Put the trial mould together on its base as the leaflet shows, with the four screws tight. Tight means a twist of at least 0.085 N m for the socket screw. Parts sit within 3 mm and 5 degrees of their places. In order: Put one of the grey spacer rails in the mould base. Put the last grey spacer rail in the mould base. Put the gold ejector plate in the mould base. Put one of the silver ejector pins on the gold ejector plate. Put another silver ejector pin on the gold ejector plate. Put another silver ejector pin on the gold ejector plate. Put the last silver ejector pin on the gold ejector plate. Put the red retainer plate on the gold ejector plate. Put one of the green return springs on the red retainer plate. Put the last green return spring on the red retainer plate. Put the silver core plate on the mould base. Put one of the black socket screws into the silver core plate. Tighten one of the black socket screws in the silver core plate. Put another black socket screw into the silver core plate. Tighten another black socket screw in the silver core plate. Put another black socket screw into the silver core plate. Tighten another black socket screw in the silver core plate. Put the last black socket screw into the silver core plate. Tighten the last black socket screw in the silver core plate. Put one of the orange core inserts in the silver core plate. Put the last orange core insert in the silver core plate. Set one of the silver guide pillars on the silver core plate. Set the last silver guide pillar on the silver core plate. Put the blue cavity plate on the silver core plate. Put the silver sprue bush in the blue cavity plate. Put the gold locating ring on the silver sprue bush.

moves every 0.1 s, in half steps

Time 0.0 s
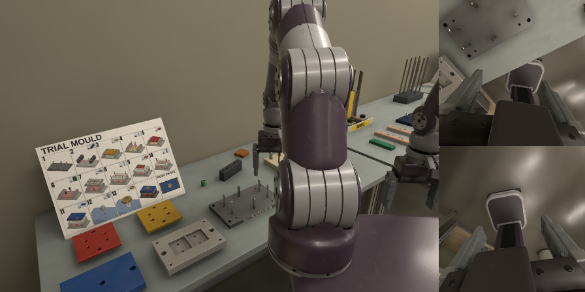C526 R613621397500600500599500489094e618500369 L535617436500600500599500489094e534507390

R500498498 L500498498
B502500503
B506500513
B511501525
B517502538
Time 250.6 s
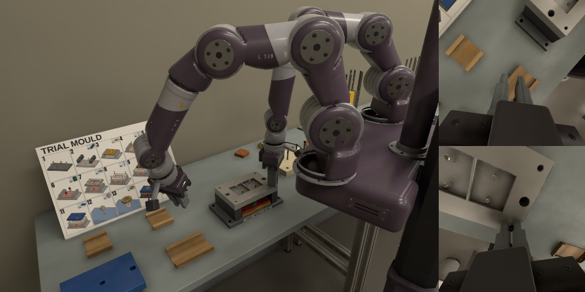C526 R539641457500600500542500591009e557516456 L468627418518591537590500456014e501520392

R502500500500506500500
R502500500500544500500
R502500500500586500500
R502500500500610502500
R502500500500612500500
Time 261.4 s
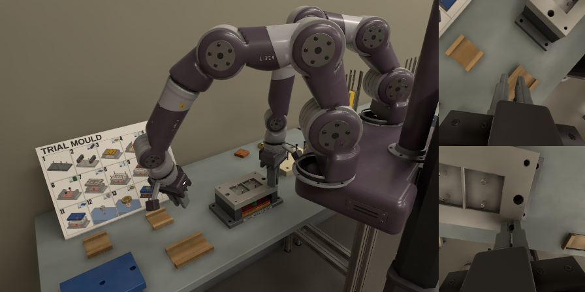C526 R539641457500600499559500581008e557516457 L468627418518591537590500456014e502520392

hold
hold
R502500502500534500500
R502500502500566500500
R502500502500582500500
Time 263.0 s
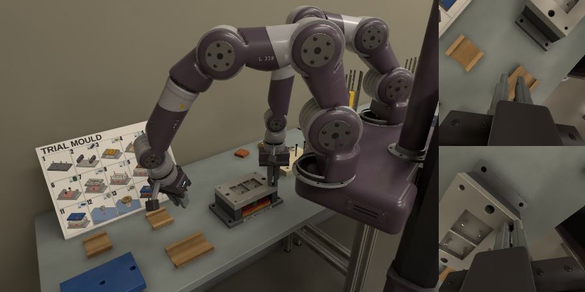C526 R539641457500600500600500494008e557516457 L468627418518591537590500456014e501521392

hold
hold
hold
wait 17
R504500499500512500500
R504500499500522500500
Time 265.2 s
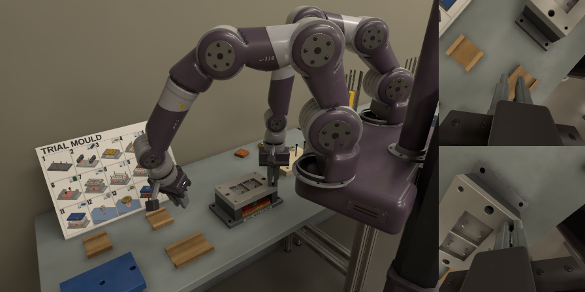C526 R539641457500600500599500489008e557516456 L468627418518591537590500456014e501521392

R504500501500520500500
R504500501498514500500
hold
R504500501500504500500
hold
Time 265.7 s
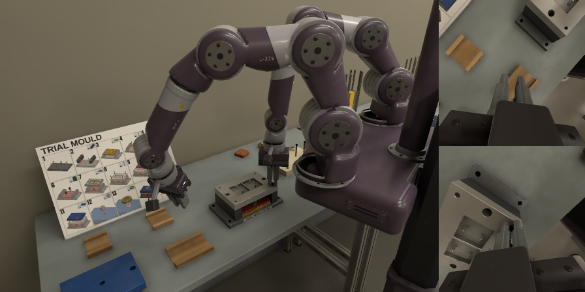C526 R539641457500600500598500480008e557516457 L468627418518591537590500456014e501521392

hold
hold
R504500501500508500500
R502500500500514500500
R502500500500514500500
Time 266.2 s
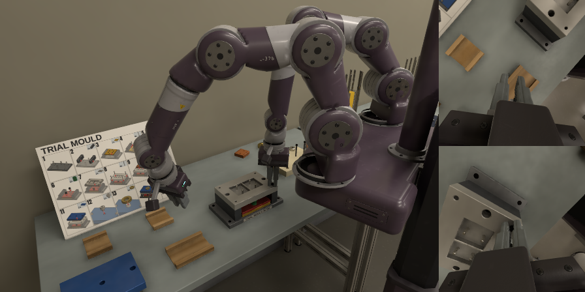C526 R539641457500600499597500474008e556516457 L468627418518591537590500456014e501521392

R502500500500512500500
R502500500500512500500
R502500500500510500500
hold
hold
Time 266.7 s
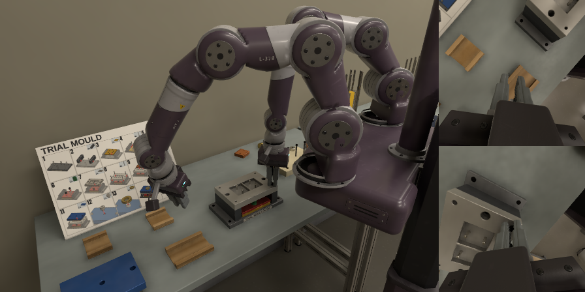C526 R539641457500600499595500467009e556516457 L468627418518591537590500456014e501521392

R502500500500504500500
R504498501500508500500
R502500500500510502500
R502500500500510502500
R502500500500508500500
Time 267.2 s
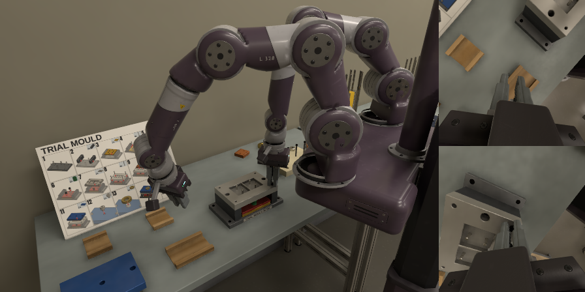C526 R539641457500600499592500461009e556516457 L468627418518591537590500456014e501521392

R504500501500508500500
hold
hold
R504500501500502500515
R504500501500502500506
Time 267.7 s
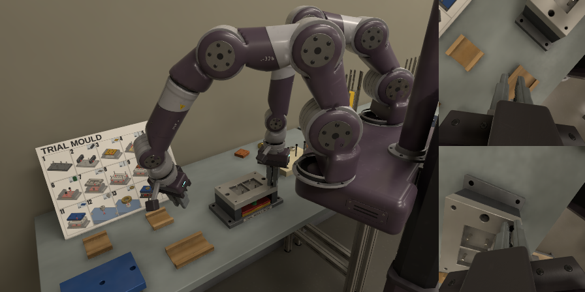C526 R539641457500600499591500459021e556516457 L468627418518591537590500456014e501521392

hold
hold
hold
hold
R502498500502456500500
R502498500502412500500
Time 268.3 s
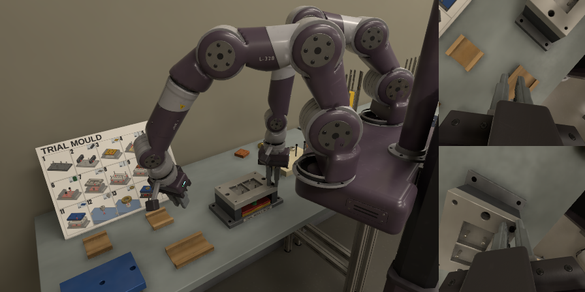C526 R539641457500600500595500469015e556516457 L468627418518591537590500456014e501521392

R502498498500402500500
R502498498500416500500
R502498500500440500500
R502498502500462500500
R502500502500478500500
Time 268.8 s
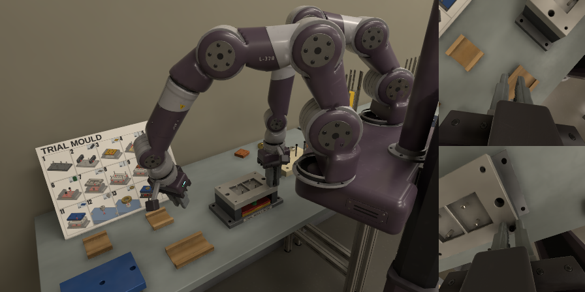C526 R539641457500600500593500537015e556516457 L468627418518591537590500456014e501521392

R502500500500488500500
R504498499500494500500
R504498499500496502500
hold
hold
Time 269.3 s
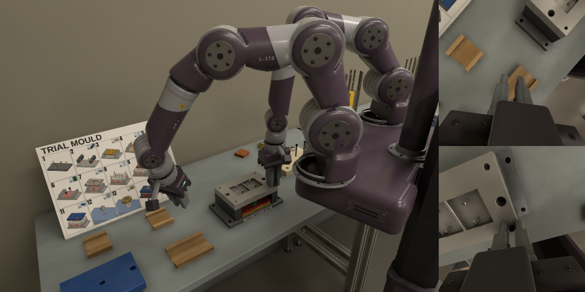C526 R539641457500600500591500541015e557516457 L468627418518591537590500456014e501521392

R502498500
hold
R502498500500494500500
R502500500500466500500
R502500500500442500500
R504500501500448500500
R502498500500468500500
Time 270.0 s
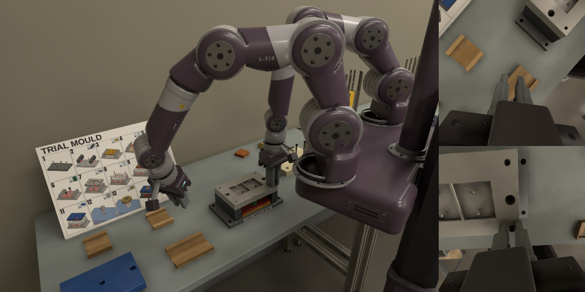C526 R539641457500600500575500567015e556516457 L468627418518591537590500456014e501521392

R502498500500484500500
R502498500500488500500
R504500501500490500500
R504498499500492500500
R502498498
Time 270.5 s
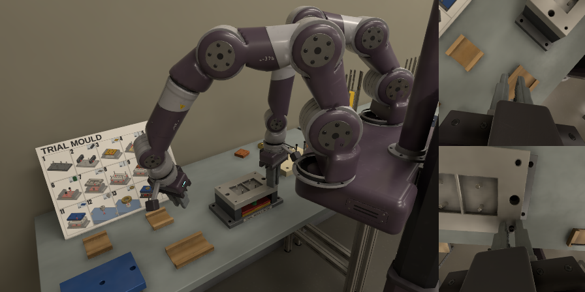C526 R539641457500600500567500575015e557516457 L468627418518591537590500456014e501521392

hold
hold
hold
R504500501500466500500
R504500501500438500500
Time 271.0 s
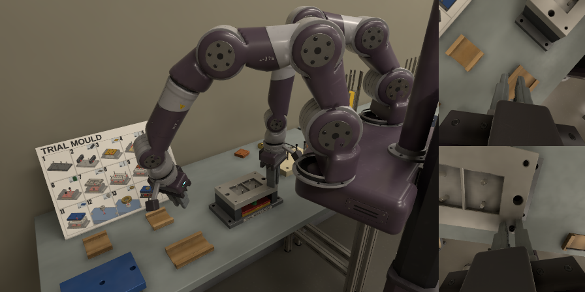C526 R539641457500600500559500581015e557516457 L468627418518591537590500456014e501521392

R502500500500448500500
R502500500500476500500
R504500499500490500500
R504500499500492500500
R504500499500492500500
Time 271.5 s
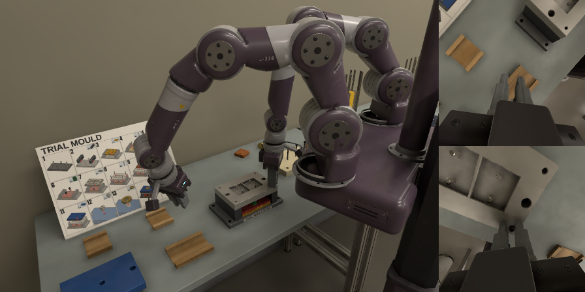C526 R539641457500600500535500594015e557516456 L468627418518591537590500456014e501521392

R504500501500494500500
R504500501500496500500
hold
hold
R504490501
R504480503
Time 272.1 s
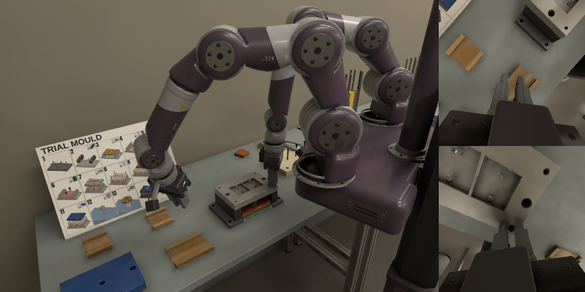C526 R539640457500600500532500595015e557515457 L468627418518591537590500456014e501521392

R507468517
R516464537500498500503
R526470557
R534482573500498500500
R538492584
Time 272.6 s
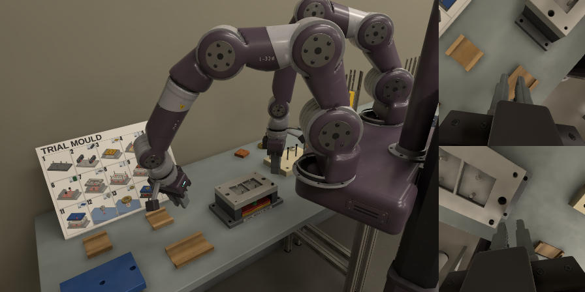C526 R544633468500600499531501595018e563509465 L468627418518591537590500456014e501521392

R537498590
R537502588
R538502586502498500500
R540500586
R539498588
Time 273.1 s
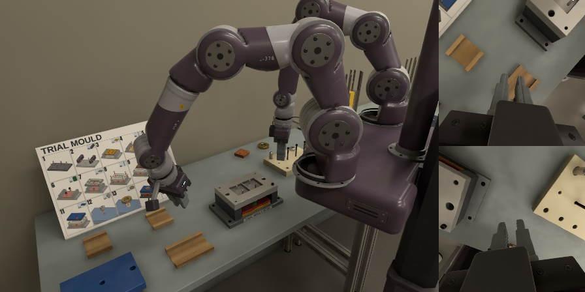C526 R552633489499600499530501595018e570509482 L468627418518591537590500456014e501521392

R539498588502498498500
R539498590
R537498590
R537500588
R535510577502498498500
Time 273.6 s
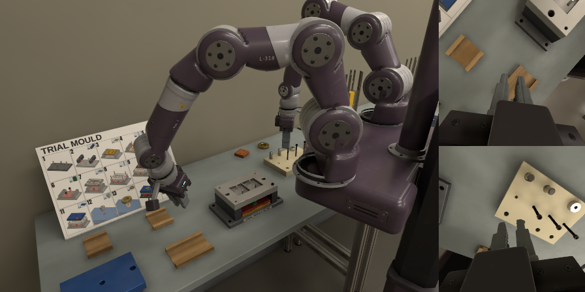C526 R562633514500600499529501596018e579510497 L468627418518591537590500456014e501521392

R530520562
R521520542
R514514527
hold
R504502503
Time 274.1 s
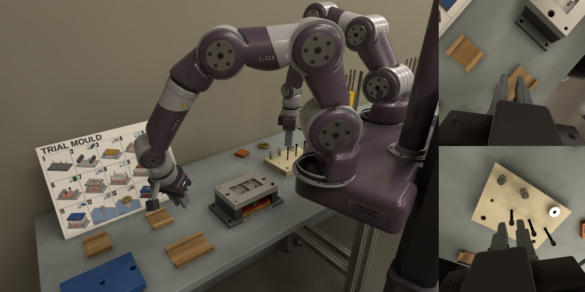C526 R567637524500600500529500596018e581514504 L468627418518591537590500456014e501521392

hold
hold
R502506498
R500514498
R500520498
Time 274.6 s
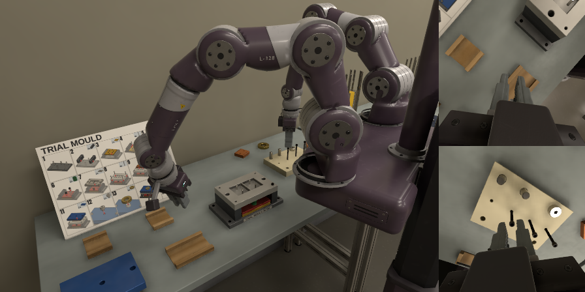C526 R567639524501600500529500596018e581516505 L468627418518591537590500456014e501521392

R500520500
R500512498
hold
R502498498
hold
hold
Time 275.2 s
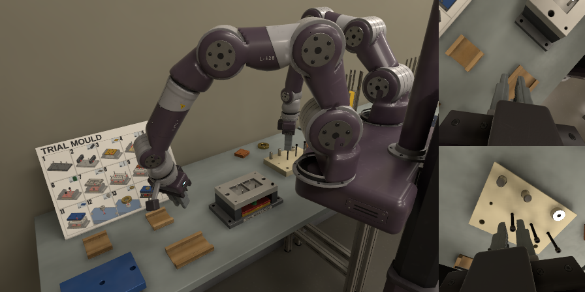C526 R566642524500600500529500596018e580518506 L468627418518591537590500456014e501521392

hold
R504500499500500502490
hold
hold
R502498500
